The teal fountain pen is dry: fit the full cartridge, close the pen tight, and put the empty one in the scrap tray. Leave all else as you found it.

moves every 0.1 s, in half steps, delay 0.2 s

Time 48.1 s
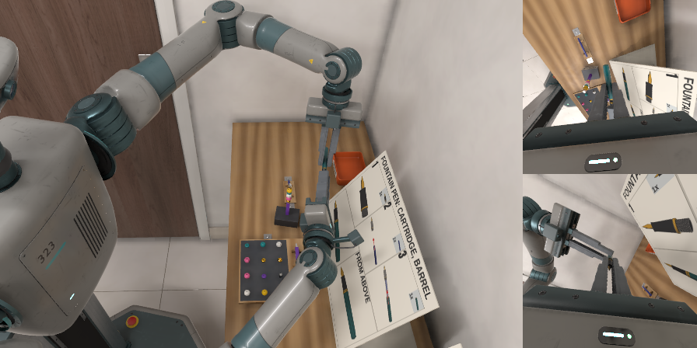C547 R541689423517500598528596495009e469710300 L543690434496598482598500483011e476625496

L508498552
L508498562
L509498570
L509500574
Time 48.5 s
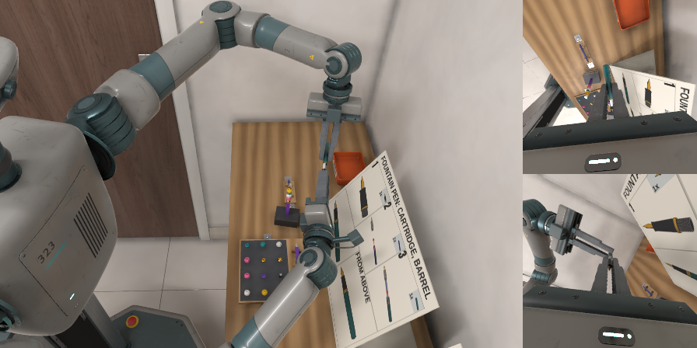C547 R541689423517500599527596495009e469710300 L544690442496598482598500483011e473626498

L506506580
L501518585
L492538592
L485560595
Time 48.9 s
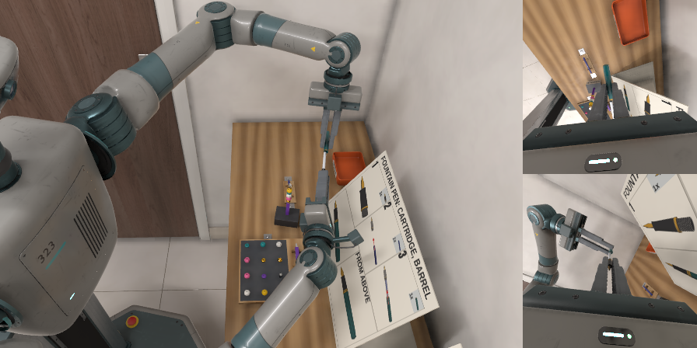C547 R541689423517500599527596495009e469710300 L546691455497598482599500483011e469628500

L480582592
L479598582
L483610568
Re502498502 L487620555502500498500e495518503
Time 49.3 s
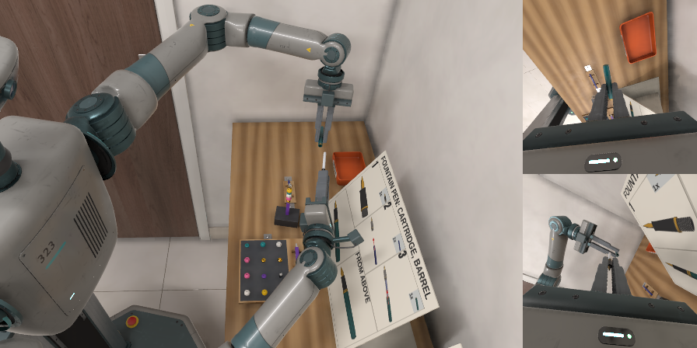C547 R541689423517500599527596495009e469710300 L543704470496598482598500483011e463632503

L492626541
L493628529
L495622519
L496612512
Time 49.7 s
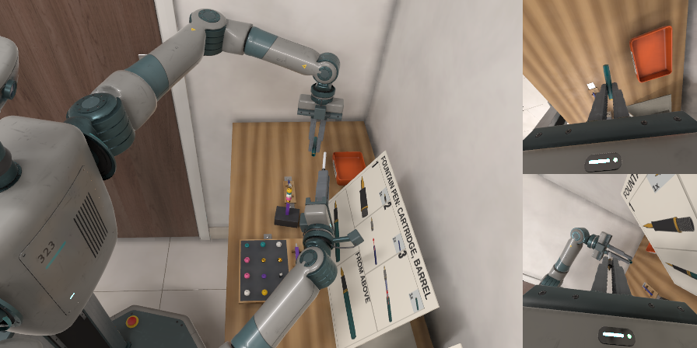C547 R541689423517500599527596495009e469710300 L542724478496598482598501482011e463635503

L497588508
L498564502
L496540501
L498522498
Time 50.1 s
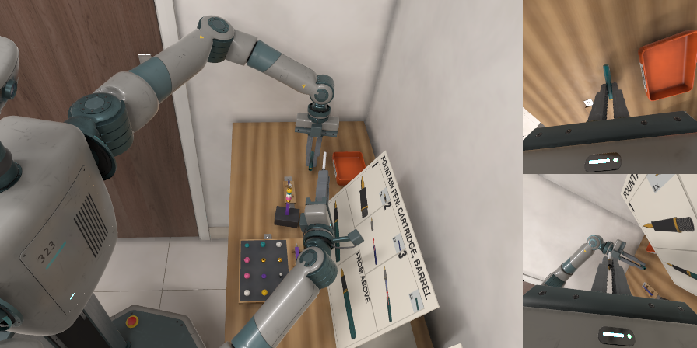C547 R541689423517500599527596495009e469710300 L542741480496598483598500483011e467639502

L496510497
L498502498
hold
hold
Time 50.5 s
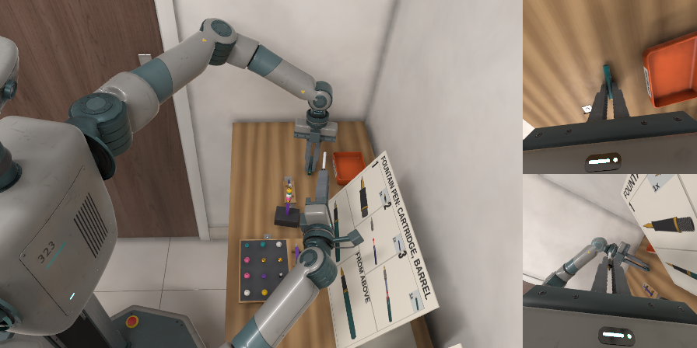C547 R541689423517500599527596495009e469710300 L542744480497598483598500483011e467640501

L498498498500500500515
L498498498500500500514
hold
L498496500
hold
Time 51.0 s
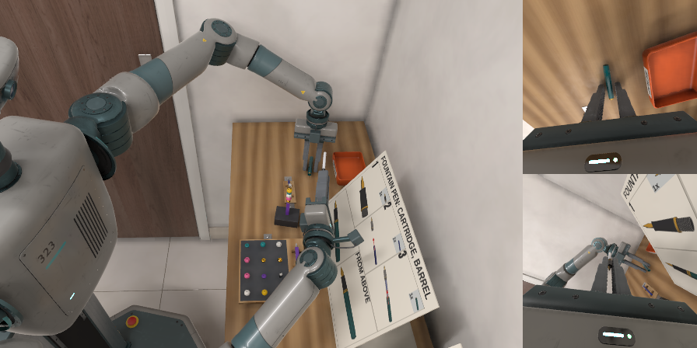C547 R541689423517500599527596495009e469710300 L542744479497598483598500483025e468640501

L498488500
L498476498
L499452494502500498500
L500428490504500499500
L501402484506500499500
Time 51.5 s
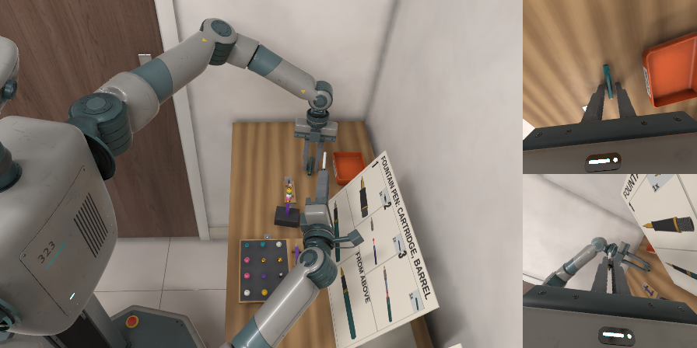C547 R541689423517500599527596495009e469710300 L542743480497598483598500483025e467639502

L501384480508500499500
Re501498504 L502374474510500500500e493468503
L505370468512500498500
L506370460512500498500
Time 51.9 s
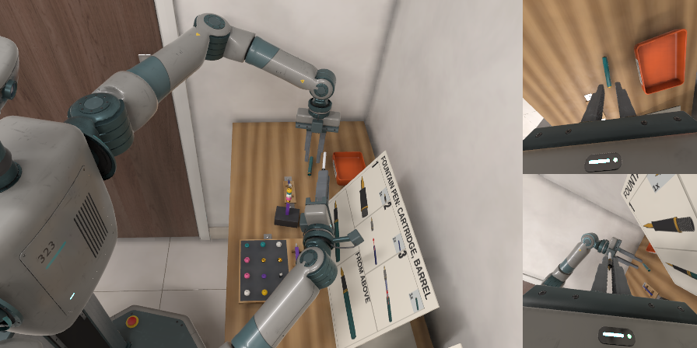C547 R541689423517500599527596495009e469710300 L543727477498599486598500483025e463635503

L509370453512500500500
L510374447510500500500
L511378441510500500500
L509388431510500500500
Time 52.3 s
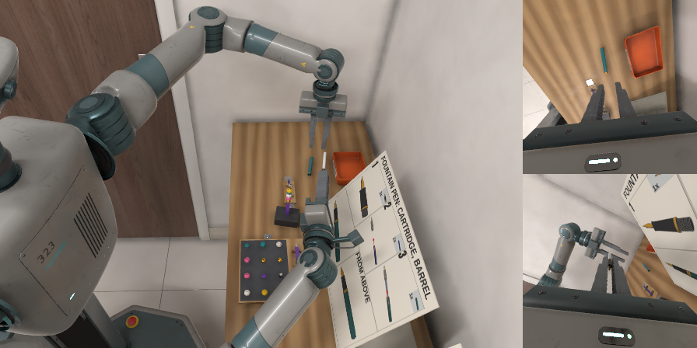C547 R541689423517500599527596495009e469710300 L544706471499600493598500483025e465631503

L506402420510500500500e547458471
L498428407508500499500
L490452397
L483474392
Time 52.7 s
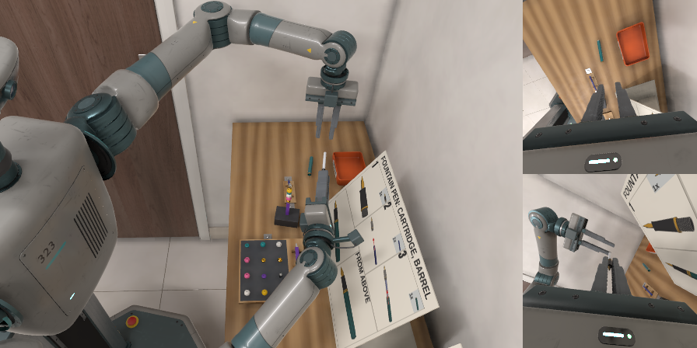C547 R541689423517500599527596495009e469710300 L546688460500600499599500483025e471625499

L480488394
L480500408
L483508427
L487518451
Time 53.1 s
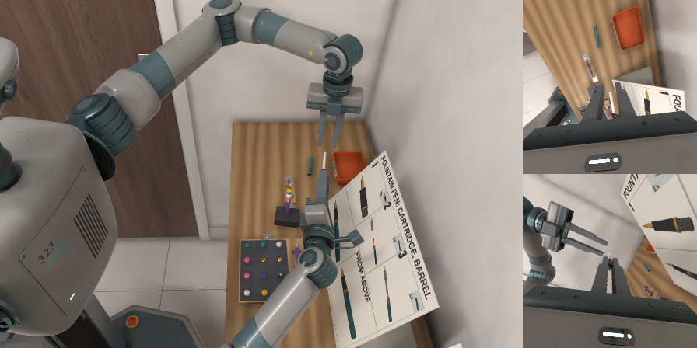C547 R541689423517500599527596495009e469710300 L544684442500600501599500483025e477622494

L492524470
L494524485
L495520493
hold
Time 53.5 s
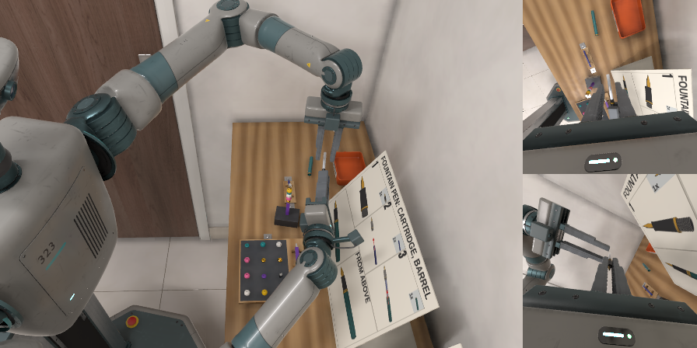C547 R541689423517500599527596495009e469710300 L542687435500600500599500483025e480622493

hold
hold
hold
L498498500500500500475
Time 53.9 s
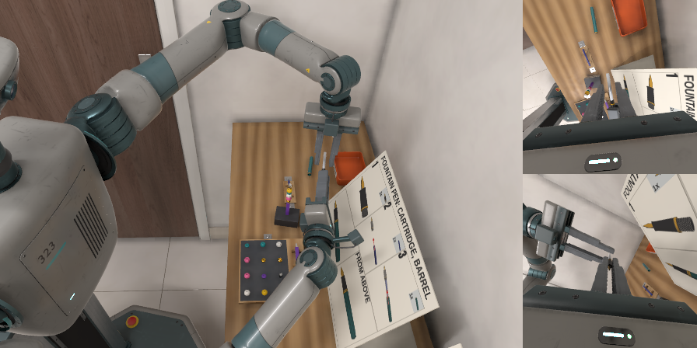C547 R541689423517500599527596495009e469710300 L542690434500600500599500483025e480623493

hold
hold
hold
hold
L498496502
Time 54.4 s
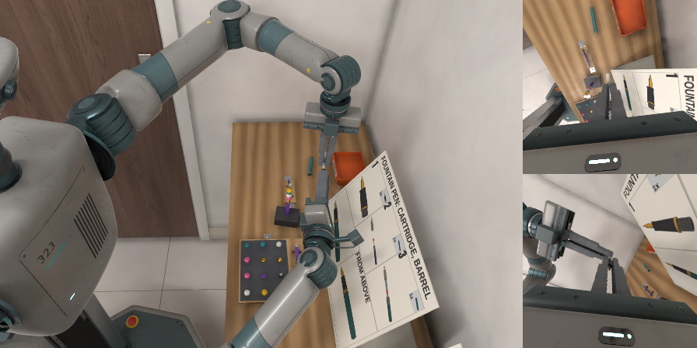C547 R541689423517500599527596495009e469710300 L542690434500600500599500483006e480623493

L499496506
L500498514
L502498525
L504498539
L508496554
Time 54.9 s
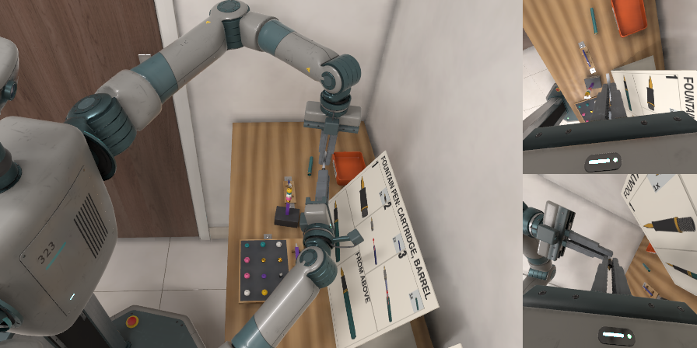C547 R541689423517500599527596495009e469710300 L542690436500600500599500483006e479623493

L513498573e475502516
L519500588
L523504597502498498500
L535514597502492498500
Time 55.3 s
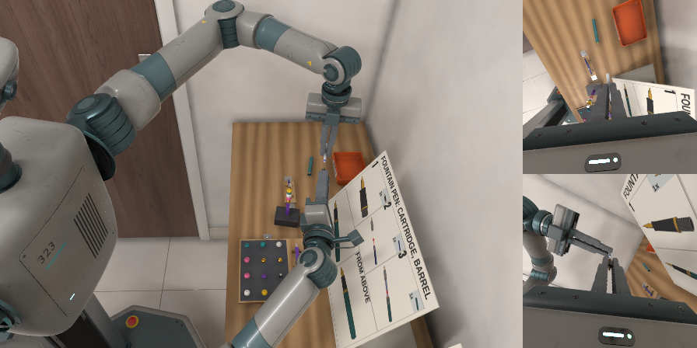C547 R541689423517500599527596495009e469710300 L545690447500600500599500483006e475624496

L551530589502486498500
L565550577502478500500
L575568564502474498500
L576584556502470498500
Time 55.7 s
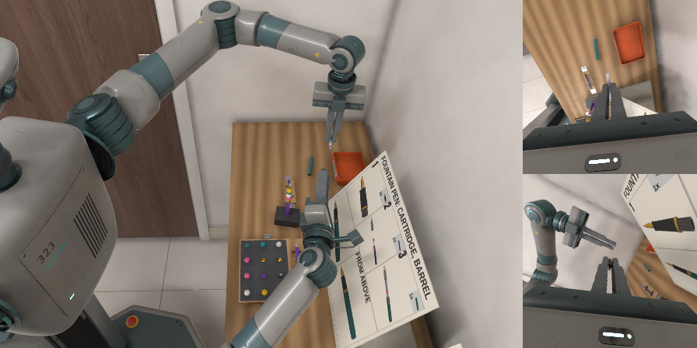C547 R541689423517500599527596495009e469710300 L553694462500600500599500489006e475626497

L575594550502470498500
L570602545500468498500e559530457
L563608540501468496500e560532455
L553610535503470496500e555538456
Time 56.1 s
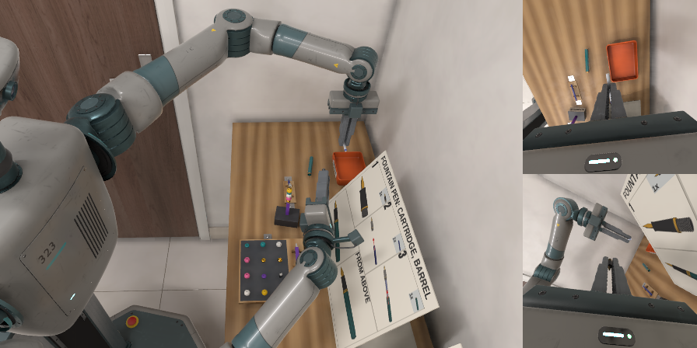C547 R541689423517500599527596495009e469710300 L565709471499600500600501506006e483630491

L542608527503474496500
L532592517502480498500
L519570511500486498500
L510542504500492498500
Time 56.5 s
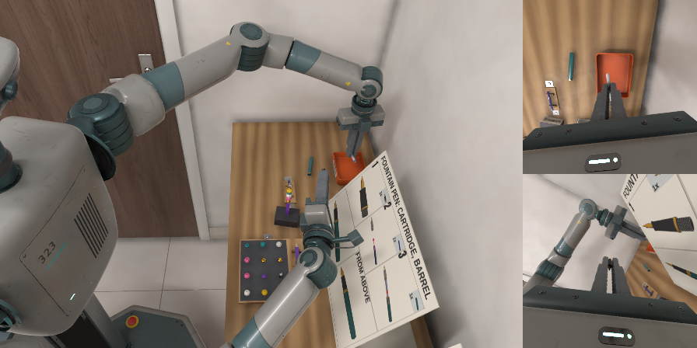C547 R541689423517500599527596495009e469710300 L573727477499600500598501522006e491636484

L502520500
hold
hold
hold
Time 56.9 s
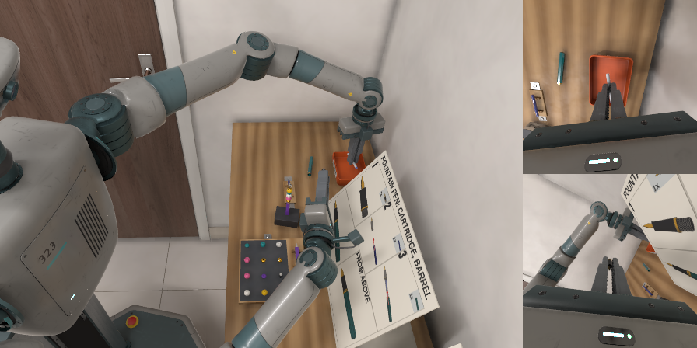C547 R541689423517500599527596495009e469710300 L575733478500600500597500525006e493639482

L496502497
L496510497
L496520497
L498530498
L498536498
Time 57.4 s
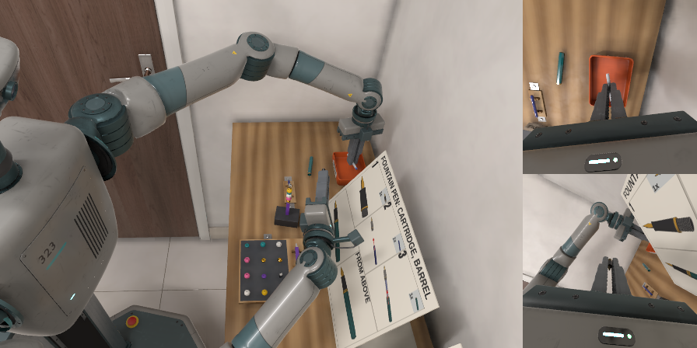C547 R541689423517500599527596495009e469710300 L575734477500600500597500525006e493640482

L498536498
L498530498
L498522498
L496516499
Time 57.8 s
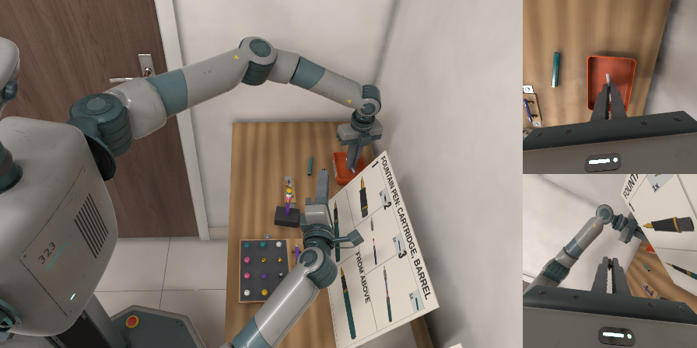C547 R541689423517500599527596495009e469710300 L575740477500600500597500525006e495643480

L496508499
L496504499
hold
hold
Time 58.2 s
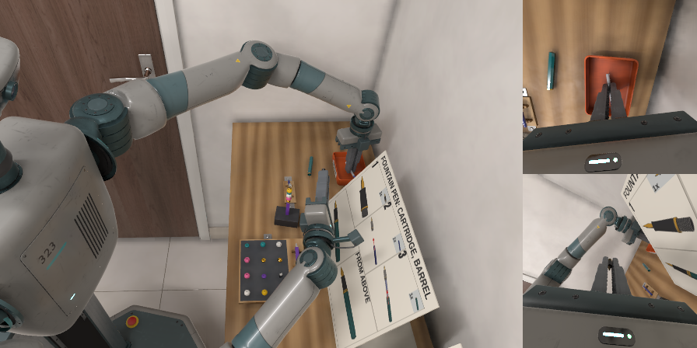C547 R541689423517500599527596495009e469710300 L575743477500600500597500525006e495645480

hold
L498496498500500500515
L498496498500500500511
hold
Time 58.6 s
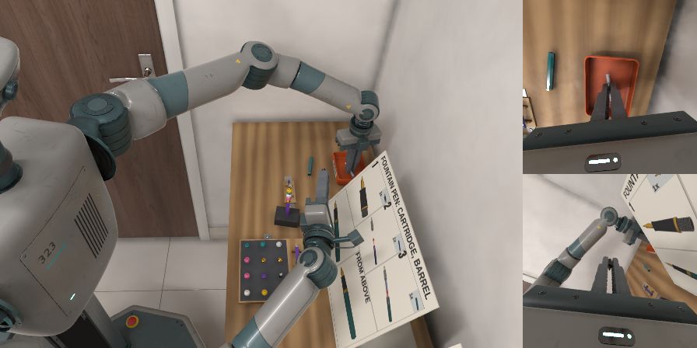C547 R541689423517500599527596495009e469710300 L575744477500600500597500525008e495645480

hold
L496494497
L496486499
L496472499
L494452499500496500500
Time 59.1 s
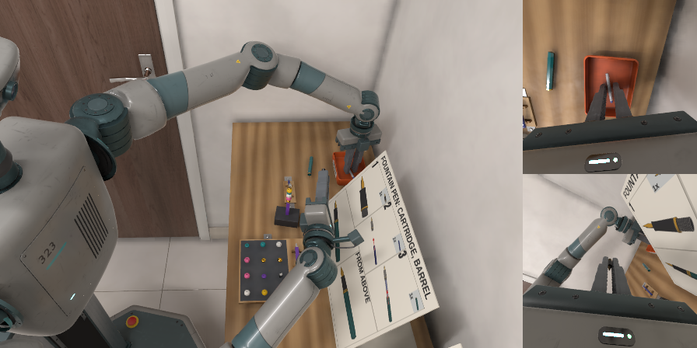C547 R541689423517500599527596495009e469710300 L575743477500600500597500525017e495645480

L490436498500490500500
L479432495500472498500
L464438494500454500500
L450450494500434500500
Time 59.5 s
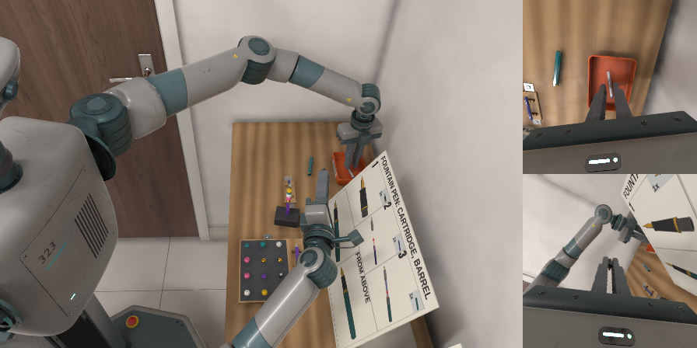C547 R541689423517500599527596495009e469710300 L574735477500600500595500530017e492640483

L442460493500420500500
L437470490500412500500e456478538
L435476490500410500500
L435480490500408500500
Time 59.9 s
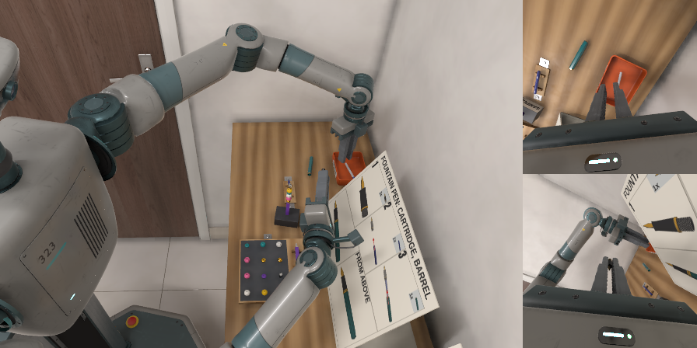C547 R541689423517500599527596495009e469710300 L566728477501600501575499566017e484636490

L435488490500408502500
L435494490498408500500
L435496488498408500500
L433498487498408500500
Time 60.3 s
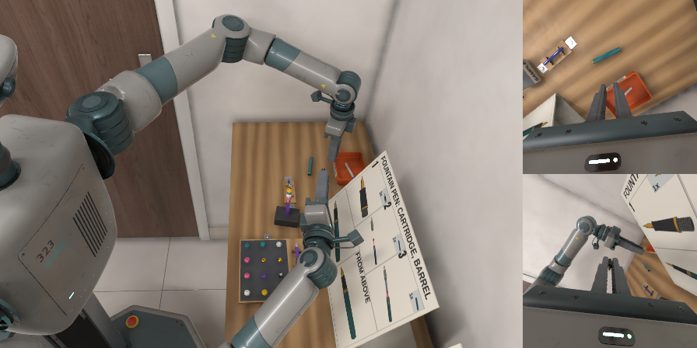C547 R541689423517500599527596495009e469710300 L555726475500600501532499595017e476634496

L433500486500408500500
L436502484500408502500
L438502480500408502500
L439502476498408500500
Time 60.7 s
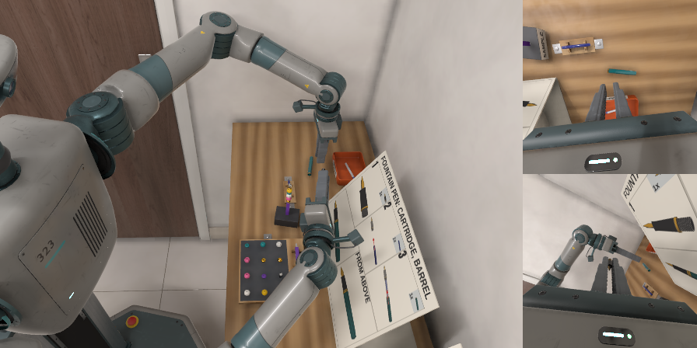C547 R541689423517500599527596495009e469710300 L545726473501600501480500598017e467635501

L440504470500408500500
L443508465500408500500
L446510459500408500505
L451516452498406500500
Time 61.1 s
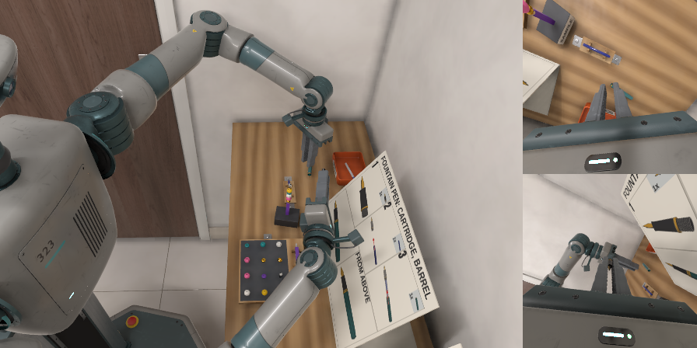C547 R541689423517500599527596495009e469710300 L535727469500600501434500575017e461636504

L454518446498408500504
Re501500504 L457522441498410500500e509500495
L461522439500416500500
L470518449500432500500
